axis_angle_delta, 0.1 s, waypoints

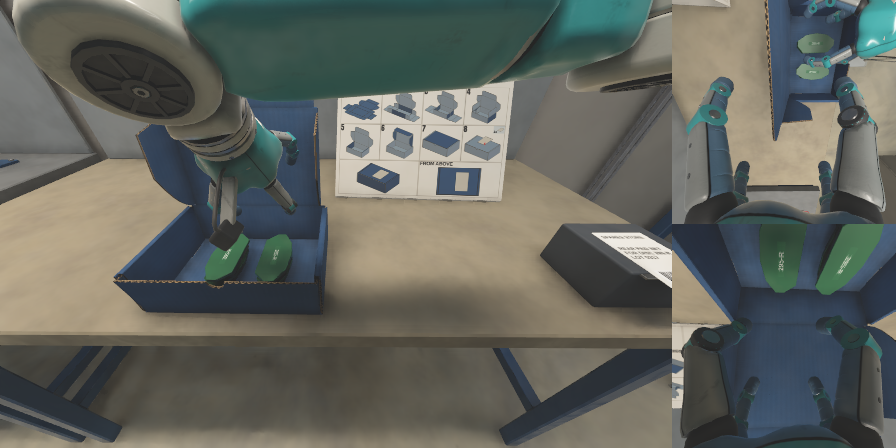R 453 103 951, 69 4 -73, 48 73 50, 90, tips 0 -52 122, 52 0 123, 0 52 123, -52 0 123. L 531 211 1131, 0 -1 -100, -72 -69 1, 126, tips 0 73 123, 73 0 123, 0 -73 123, -73 0 123. Base. Head 0 36. Camera 164 0 1091, 81 0 -59, 0 -100 0

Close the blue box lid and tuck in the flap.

right position: 1.2 -0.1 1.0; rotation: 0.03 -1.00 0.00 11.1; gripper: 9.1; thumb: 0.0 0.0 0.0; index: 0.1 0.0 0.0; middle: 0.0 0.0 0.0; ring: 0.0 0.0 0.0
left position: 3.9 -2.5 0.2; rotation: 0.05 -0.03 -1.00 4.4; thumb: 0.0 -0.1 0.0; index: 0.0 0.0 0.0; middle: 0.0 0.0 0.0; ring: 0.0 0.0 0.0
base: 0.0 0.0 0.0
head: 0.0 0.2
